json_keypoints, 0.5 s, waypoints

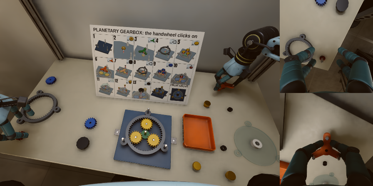R 499 -386 63, 1 0 -100, 23 -97 0, 13, tips 19 -13 130, 19 16 131, -19 46 131, -19 -48 131. L 291 366 135, 0 0 -100, -99 -17 0, 57, tips 18 36 131, 19 -37 131, -19 -36 131, -19 36 131. Base. Head -1 56. Camera 125 -2 541, 56 -1 -83, -2 -100 0
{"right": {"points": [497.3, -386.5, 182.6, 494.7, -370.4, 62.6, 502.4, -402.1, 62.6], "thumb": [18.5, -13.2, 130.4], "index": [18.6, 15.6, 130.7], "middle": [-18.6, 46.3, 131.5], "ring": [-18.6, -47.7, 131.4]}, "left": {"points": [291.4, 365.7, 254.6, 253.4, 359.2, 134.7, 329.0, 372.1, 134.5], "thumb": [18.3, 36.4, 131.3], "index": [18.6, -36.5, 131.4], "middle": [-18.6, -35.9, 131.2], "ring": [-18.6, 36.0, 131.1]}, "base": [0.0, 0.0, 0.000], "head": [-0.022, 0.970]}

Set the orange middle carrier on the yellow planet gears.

{"right": {"points": [402.3, -273.6, 217.1, 395.3, -266.6, 97.1, 410.7, -280.1, 97.1], "thumb": [18.5, -4.1, 126.7], "index": [18.6, 0.0, 123.9], "middle": [-18.6, 29.9, 131.2], "ring": [-18.6, -30.8, 131.2]}, "left": {"points": [290.7, 366.7, 254.6, 253.0, 360.3, 134.6, 328.3, 373.1, 134.5], "thumb": [18.3, 36.3, 131.3], "index": [18.6, -36.2, 131.4], "middle": [-18.6, -35.4, 131.6], "ring": [-18.6, 35.5, 131.6]}, "base": [0.1, -0.2, 0.001]}
